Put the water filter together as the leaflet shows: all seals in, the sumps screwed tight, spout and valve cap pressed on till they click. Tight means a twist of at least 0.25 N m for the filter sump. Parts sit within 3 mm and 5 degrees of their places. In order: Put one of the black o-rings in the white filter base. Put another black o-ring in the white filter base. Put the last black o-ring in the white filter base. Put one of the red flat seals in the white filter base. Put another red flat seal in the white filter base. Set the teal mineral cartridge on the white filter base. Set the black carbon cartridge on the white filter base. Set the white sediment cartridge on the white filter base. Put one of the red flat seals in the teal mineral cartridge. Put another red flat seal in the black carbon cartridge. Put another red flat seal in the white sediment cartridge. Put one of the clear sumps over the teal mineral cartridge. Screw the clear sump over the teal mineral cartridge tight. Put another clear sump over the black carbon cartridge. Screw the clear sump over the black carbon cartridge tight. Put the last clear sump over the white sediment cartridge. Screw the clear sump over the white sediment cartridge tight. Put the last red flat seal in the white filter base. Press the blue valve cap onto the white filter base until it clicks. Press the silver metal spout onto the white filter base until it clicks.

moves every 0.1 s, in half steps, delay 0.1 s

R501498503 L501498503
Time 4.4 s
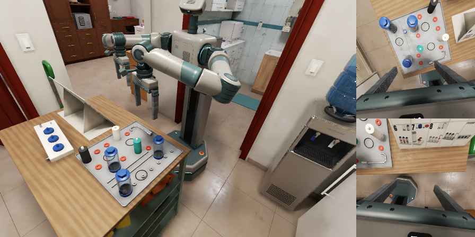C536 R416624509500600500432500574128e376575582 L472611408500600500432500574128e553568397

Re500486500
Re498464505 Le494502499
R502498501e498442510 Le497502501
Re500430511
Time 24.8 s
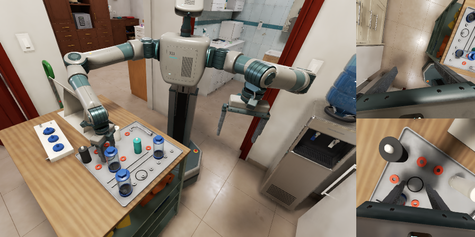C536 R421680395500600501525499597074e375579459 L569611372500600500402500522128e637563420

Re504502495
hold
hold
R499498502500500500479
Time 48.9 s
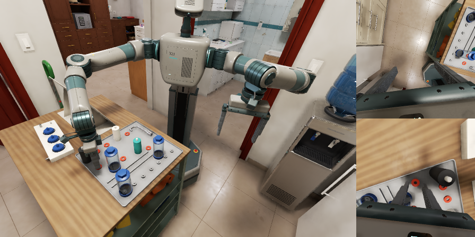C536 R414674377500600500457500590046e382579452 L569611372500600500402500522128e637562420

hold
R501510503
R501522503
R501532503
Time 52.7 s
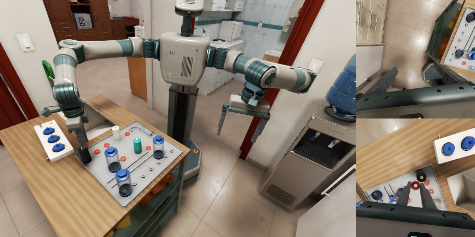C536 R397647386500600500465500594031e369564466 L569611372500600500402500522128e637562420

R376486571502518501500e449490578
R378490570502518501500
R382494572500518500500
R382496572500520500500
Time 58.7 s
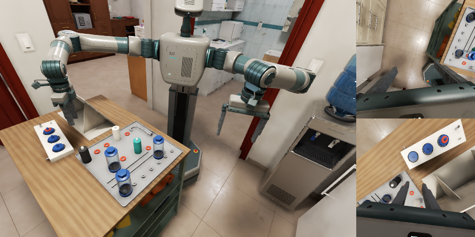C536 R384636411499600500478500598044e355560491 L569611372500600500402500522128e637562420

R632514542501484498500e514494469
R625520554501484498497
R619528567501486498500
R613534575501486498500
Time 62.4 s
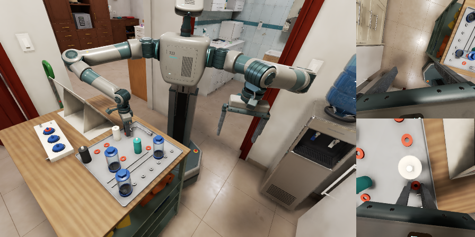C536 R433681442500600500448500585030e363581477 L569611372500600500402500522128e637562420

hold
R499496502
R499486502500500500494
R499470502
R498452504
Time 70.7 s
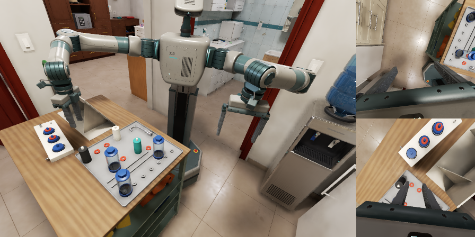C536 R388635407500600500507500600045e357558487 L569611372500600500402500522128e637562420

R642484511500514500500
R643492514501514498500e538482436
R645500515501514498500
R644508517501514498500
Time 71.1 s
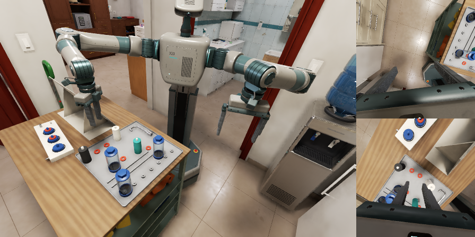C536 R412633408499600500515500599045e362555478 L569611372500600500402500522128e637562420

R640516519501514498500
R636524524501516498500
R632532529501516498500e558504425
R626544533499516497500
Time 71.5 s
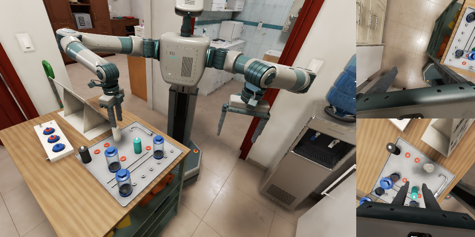C536 R439637412499600500525500597045e373554463 L569611372500600500402500522128e637562420

R620556535499514497500
R613570538499514497500
R607582540501514498500
R604588542500514500500
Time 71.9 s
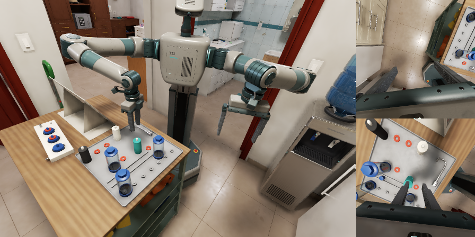C536 R459648418500600500533500594045e384559451 L569611372500600500402500522128e637562420

R606590543500514500500
R598588544498514499504
R590584543499514497500e573566450
R568576535499510497500
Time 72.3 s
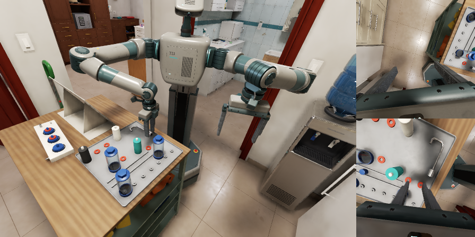C536 R476664425499600500541500591045e397570440 L569611372500600500402500522128e637562420

R540566523
R517550512500502500504
R505528504
hold
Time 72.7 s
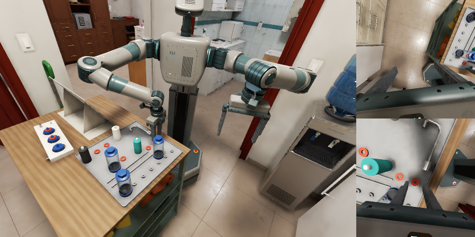C536 R481673428499600501544500590049e402577437 L569611372500600500402500522128e637562420

R499502502
hold
R498500504499500497503
hold
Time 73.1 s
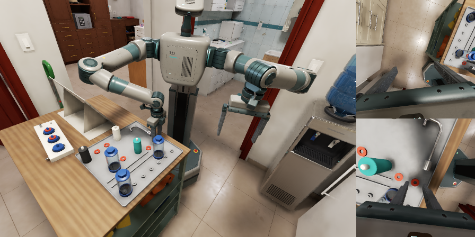C536 R482674428500600500544500590052e402578437 L569611372500600500402500522128e637562420

R497498501500500500494
hold
R499498502
hold
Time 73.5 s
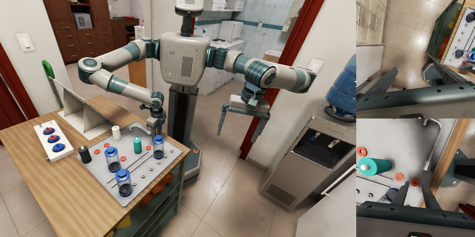C536 R481674428500600500544500590046e402578437 L569611372500600500402500522128e637562420

hold
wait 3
R497498503
R497500503
hold
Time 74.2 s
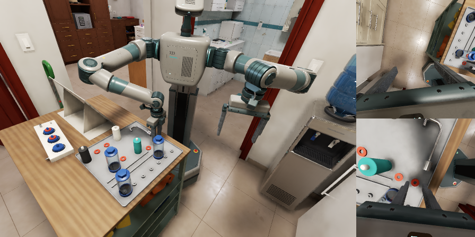C536 R481674428500600500544500590046e402578438 L569611372500600500402500522128e637562420

R497500503
hold
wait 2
R501510503
R502522501
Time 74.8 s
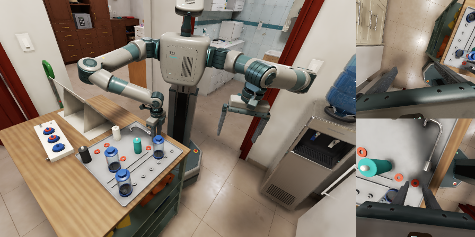C536 R481674428500600500544500590046e402578438 L569611372500600500402500522128e637562420

R502534501
R500534500
R499526502
R499514502
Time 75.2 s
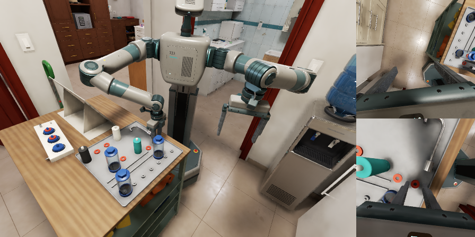C536 R481679428500600501544500590046e403581438 L569611372500600500402500522128e637562420

hold
R499500502
hold
R499498502498500499479
R499498502
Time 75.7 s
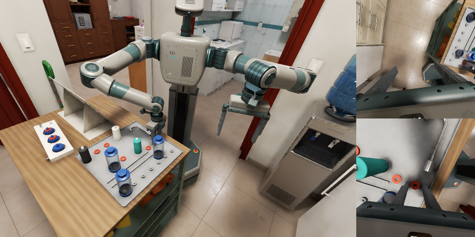C536 R481681428500600500544500590046e403583438 L569611372500600500402500522128e637562420

hold
hold
R498492504
R497478503500500500495
R497462503e496472498
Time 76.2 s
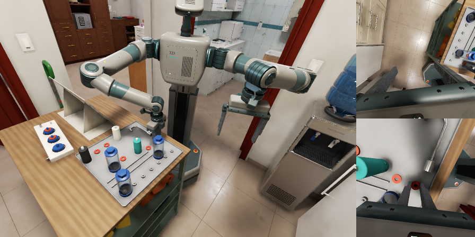C536 R481681428500600500544500590029e403583438 L569611372500600500402500522128e637562420

R497446503e495456498
R498446504
R499454502
R498472504
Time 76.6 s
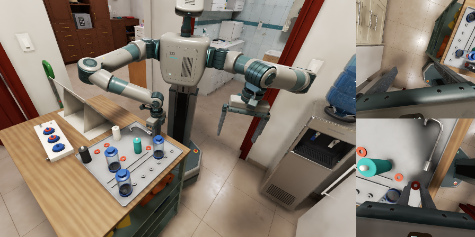C536 R481672428500600500544500590029e402575438 L569611372500600500402500522128e637562420

R498486504
hold
hold
hold
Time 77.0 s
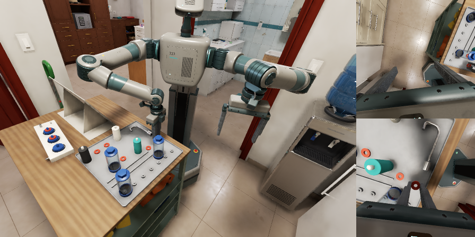C536 R481670428500600500544500590029e402574438 L569611372500600500402500522128e637562420

R497482501
R493464497
R472436483
R448420470
R419420455
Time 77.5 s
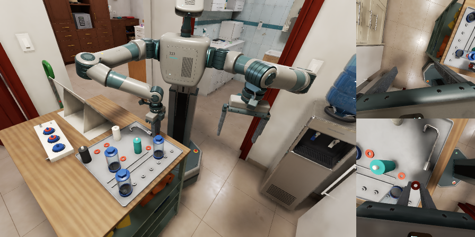C536 R479663426500600500544500590029e398568440 L569611372500600500402500522128e637562420

R399430446
R387444440e431462557
R381452438e432468559
R378460440e436476559
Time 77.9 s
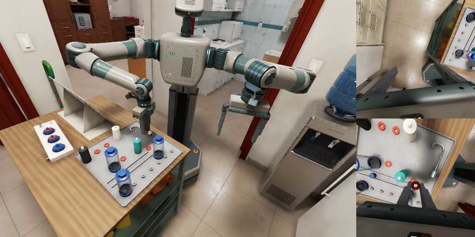C536 R465652418500600500544500590029e388562447 L569611372500600500402500522128e637562420

R373466445e444484556
R372472453
R369476459
R367484464
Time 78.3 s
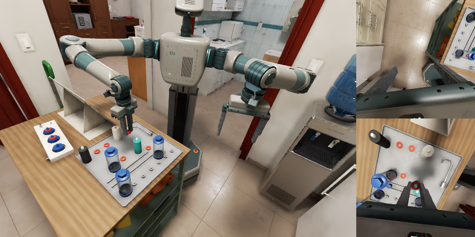C536 R441646407500600500543500590029e375558460 L569611372500600500402500522128e637562420

R365492468
R364498471
R366502472e472506538
R364506476
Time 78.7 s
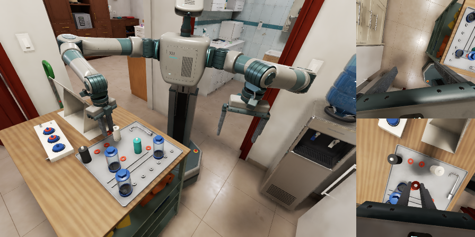C536 R418645400501600500543500590029e367560469 L569611372500600500402500522128e637562420

R366508481
R366516486
R366522490
R366528495
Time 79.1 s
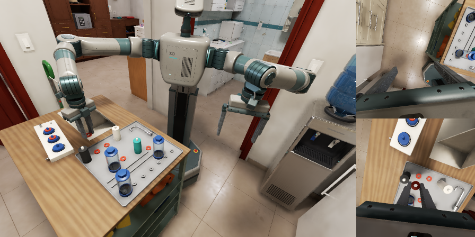C536 R395647396501600500543499590029e363562475 L569611372500600500402500522128e637562420

R366534501
R369540509e488526517
R371544514e491524511
R381546516 Le495504496
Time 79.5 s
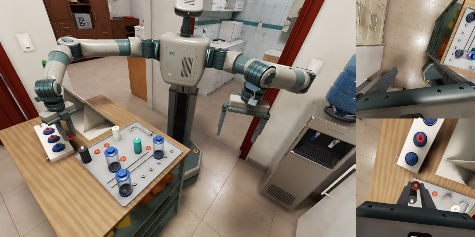C536 R372653396501600500544499590029e360567479 L569611372500600500402500522128e637562420

R396544517499500502500
R426544513
R455538508
R480528504
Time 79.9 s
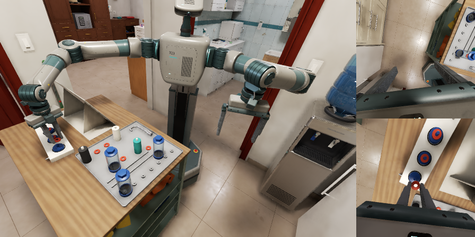C536 R356660398501600500544499590029e359570481 L568611372500600500402500522128e637563420

R494516504
R501506503
hold
hold
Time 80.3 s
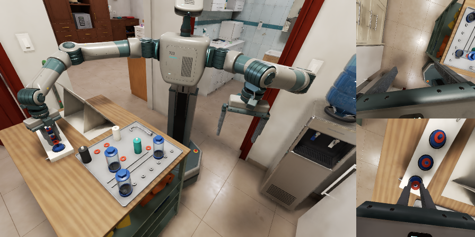C536 R353664399500600500544500590029e360573481 L568611372500600500402500522128e637563420

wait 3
R504496502
hold
R504496502
hold
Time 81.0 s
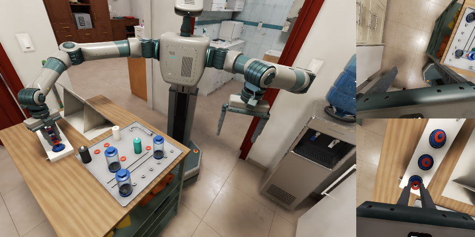C536 R354664398500600500544500590029e360572481 L568611372500600500402500522128e637563420

hold
R502504501
R503510499
R503516499
R500516500
R499522502
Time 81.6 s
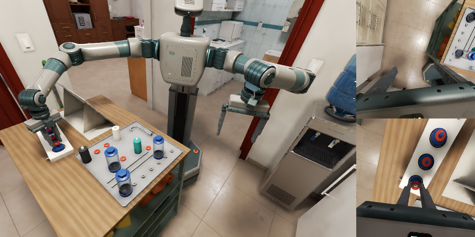C536 R354666398500600500544500590029e360573480 L568611372500600500402500522128e637563420

R499524502
R499526502
R499516502
hold
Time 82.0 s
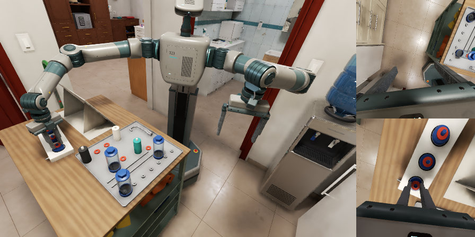C536 R354670398500600501544499590029e361576479 L569611372500600500402500522128e637563420

hold
hold
R501498503500500500515
hold
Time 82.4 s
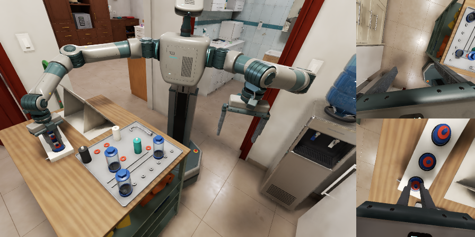C536 R354671398500600500544500590029e361576479 L569611372500600500402500522128e637563420

hold
R502498501
R502494501
R501482503
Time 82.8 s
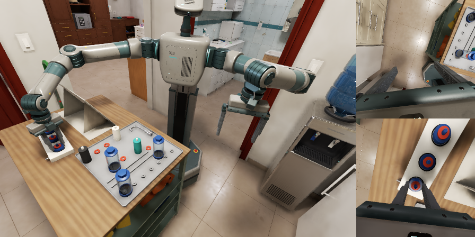C536 R354671398500600500544500590044e361576479 L568611372500600500402500522128e637563420

R505468502
R529450500
R560440494500500500505e501464492
R593438489
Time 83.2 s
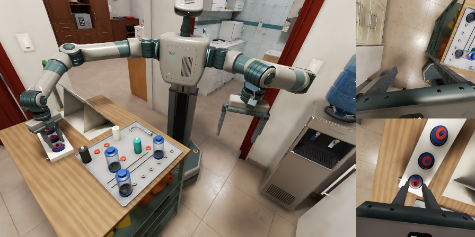C536 R358664398500600500543500590049e360572480 L568611372500600500402500522128e637563420

R614444486
R625450482
R629454481
R628458483
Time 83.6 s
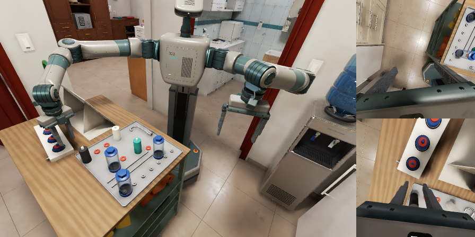C536 R378655395500600500544500590049e362567476 L569611372500600500402500522128e637563420

R627460487
R628464494
R627468500500500500505e531478455
R630472508e534476454
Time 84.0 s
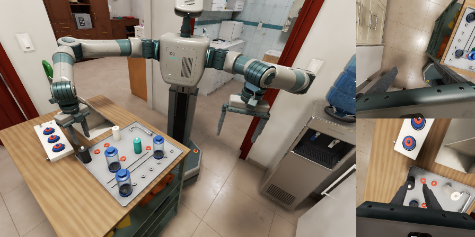C536 R397650393500600500544500590049e365564471 L569611372500600500402500522128e637563419

R632476513
R632486522501500498500
R633490527
R630496532
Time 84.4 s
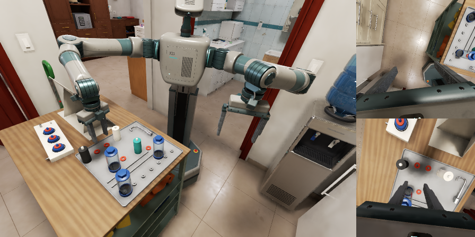C536 R422646396499600500544500590054e372560463 L569611372500600500402500522128e637563420

R628502538
R624504541e546494451
R622506542501500498505
R612506539
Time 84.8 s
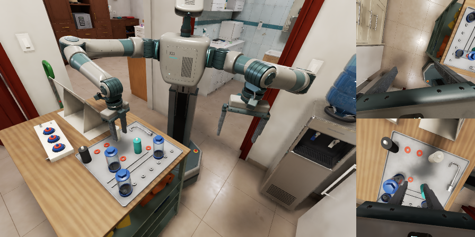C536 R444647402499600500544500590059e380559455 L569611372500600500402500522128e637563420

R598510535501500498497
R568522524
R537532515
R514530508
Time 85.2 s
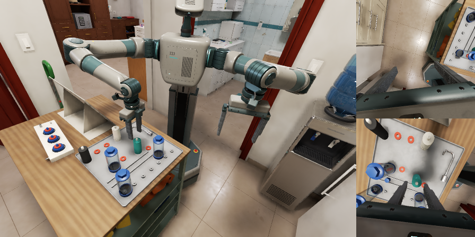C536 R457650407500600500544500590056e386559449 L569611372500600500402500522128e637563420

R502518505
hold
hold
hold
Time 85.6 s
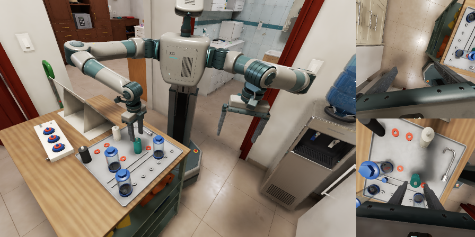C536 R458653407500600501544500590056e387562448 L569611372500600500402500522128e637563420

hold
hold
R497500503
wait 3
R499510502
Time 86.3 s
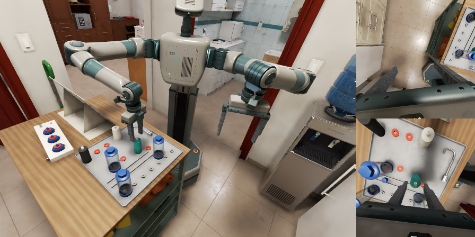C536 R457653407500600501544499590056e386562448 L569611372500600500402500522128e637563420

R501524503
R501542503
R501552503
R500554504
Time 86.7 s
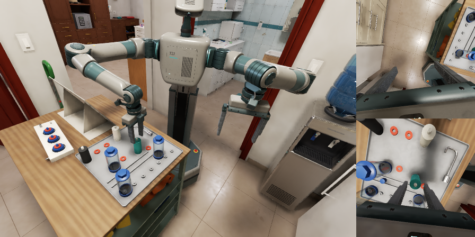C536 R458659407500600501544499590056e387566447 L569611372500600500402500522128e637563420

R498546504
R498530504
R499516502
Re504498495
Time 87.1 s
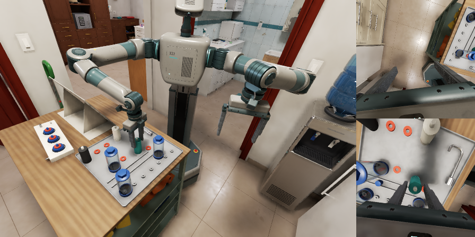C536 R458665407500600501544499590056e388570447 L569611372500600500402500522128e637563420

hold
hold
R498498504500500500479
hold
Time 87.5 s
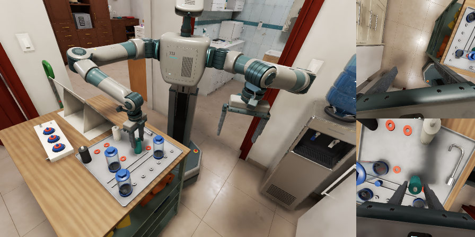C536 R458666407500600501544500590045e388569447 L569611372500600500402500522128e637563420

hold
R499498502
R499496502
R499486502498500499492
R499470502
R497452501
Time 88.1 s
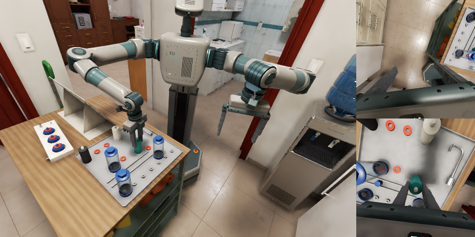C536 R458665407500600501544499590041e388569447 L569611372500600500402500522128e637563420

R499442502
R498446504
R500460504
R498478504
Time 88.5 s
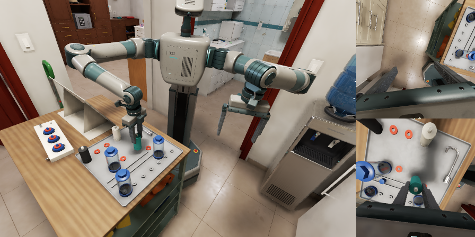C536 R458657407500600500544500590041e387565448 L569611372500600500402500522128e637563420

hold
hold
hold
R490486502
R474474504
